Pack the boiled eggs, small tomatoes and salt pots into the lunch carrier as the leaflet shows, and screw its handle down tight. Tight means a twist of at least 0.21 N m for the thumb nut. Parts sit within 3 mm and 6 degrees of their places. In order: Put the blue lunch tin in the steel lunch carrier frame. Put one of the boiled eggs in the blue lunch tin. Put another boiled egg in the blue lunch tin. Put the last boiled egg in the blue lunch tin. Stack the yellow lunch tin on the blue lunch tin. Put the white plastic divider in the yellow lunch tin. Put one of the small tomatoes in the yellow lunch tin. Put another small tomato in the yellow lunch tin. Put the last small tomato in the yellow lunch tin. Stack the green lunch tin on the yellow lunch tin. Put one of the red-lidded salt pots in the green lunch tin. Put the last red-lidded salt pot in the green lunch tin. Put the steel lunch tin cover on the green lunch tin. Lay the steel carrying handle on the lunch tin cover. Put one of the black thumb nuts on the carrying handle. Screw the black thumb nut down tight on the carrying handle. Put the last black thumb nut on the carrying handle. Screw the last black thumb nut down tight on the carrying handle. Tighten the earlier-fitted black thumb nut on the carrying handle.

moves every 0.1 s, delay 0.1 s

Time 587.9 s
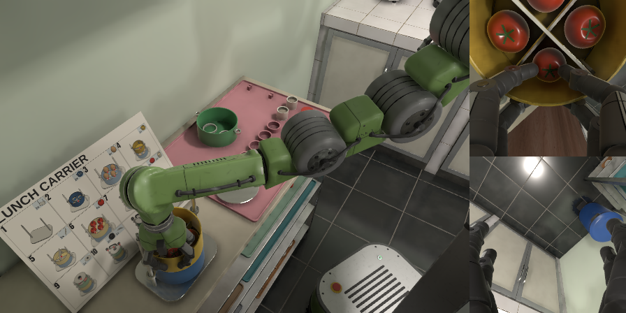C547 R676670529499600500401499488126t518426647i518574647m482574647r482426647e677626454 L460689344504600501599496512021t518518646i518482647m482482646r482518646e532619363

L502488499t500501500i500499500m500498500r500501500
L502482499
L503477500m500499500
L502473501499500502500
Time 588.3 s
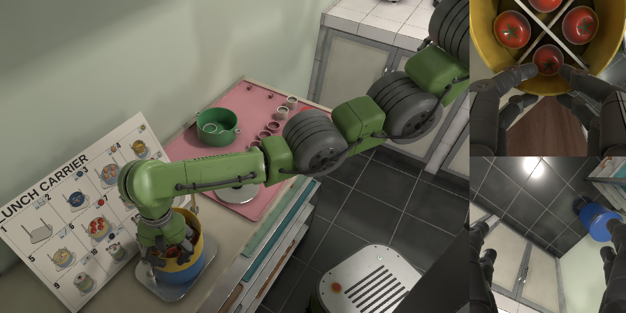C547 R676670529499600500401499488126t518426647i518574647m482574647r482426647e677626454 L460684343504600501599496512022t518519646i518481647m482481646r482519646e533618363

L501472501499500503500
L501476500
L501482499500500501500e502493500
L501490499500500501500e500495500
